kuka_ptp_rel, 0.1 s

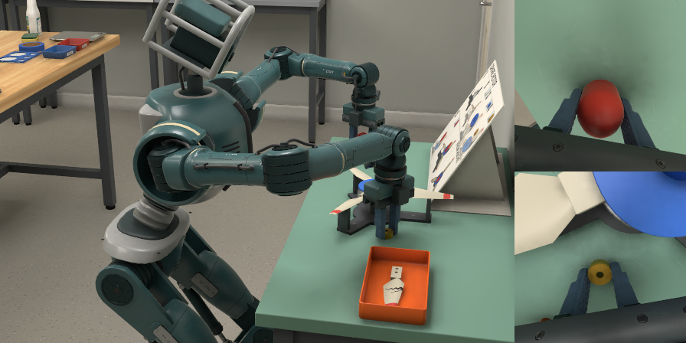R joints 104 28 -101 89 -77 86 -82, 494 -112 15, 0 0 -100, 63 77 0, 28. L joints 129 80 -123 113 -82 92 93, 379 388 19, 1 0 -100, 87 -49 1, 49. Torso joints 259. Base. Camera 613 -1713 791, -23 90 -37, 97 24 -1

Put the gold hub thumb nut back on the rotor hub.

R: PTP_REL {A1 0.89, A2 -0.23, A3 0.89, A4 -0.37, A5 0.76, A6 1.36, A7 -2.97}
R: GRIP(0.4)
L: PTP_REL {A1 0.02, A2 0.05, A3 0.00, A4 0.03, A5 -0.02, A6 0.01, A7 -0.01}
L: GRIP(39.2)
